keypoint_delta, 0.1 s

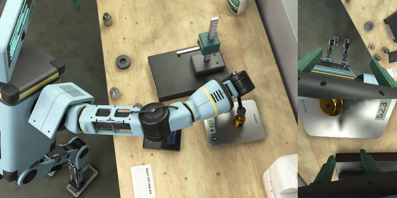R 246 1332 634, -5 96 29, -91 8 -41, 58. L -327 1031 856, 0 100 0, 81 0 -59, 110. Camera 1429, -4 91 42, 100 4 0

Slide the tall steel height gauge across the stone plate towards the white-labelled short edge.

R497499501489487530487487535 L500500500
